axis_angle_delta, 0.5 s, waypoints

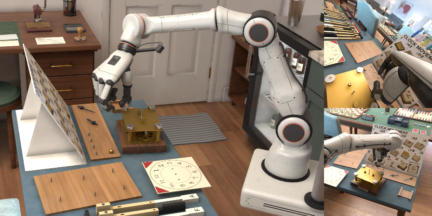R 642 174 123, -8 6 -99, 37 93 3, 12, tips 24 43 154, 25 91 156, 9 62 106, -14 57 94, -30 55 85. Base. Camera 71 1614 913, 25 -86 -45, -95 -31 7

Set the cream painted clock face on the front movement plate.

position: -17.2 9.5 0.4; rotation: -0.09 -0.06 -0.99 21.0; gripper: 1.2; thumb: 0.0 0.0 0.0; index: 0.0 0.0 0.0; middle: 0.0 0.0 0.0; ring: 0.0 0.0 0.0; little: 0.0 0.0 0.0
